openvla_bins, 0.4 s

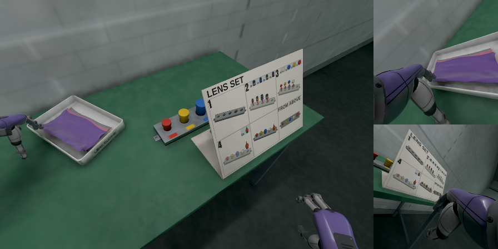R 296 232 432, 10 19 98, 18 -97 17, 52, tips 15 14 124, 24 80 126, 6 81 125, -10 40 66. L -515 51 560, -7 65 76, 20 75 -63, 96, tips 15 12 123, 24 -106 124, 7 -107 125, -10 -40 66. Base. Head 12 50. Camera 540, 0 -64 -77

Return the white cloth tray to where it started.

128 128 128 128 128 128 138 128 128 128 128 128 128 128 128 128 128 128 128 127 129 130 131 97 86 255 128 128 128 128 128 128 128 128 128 128 128 128 128 128 128 128 128
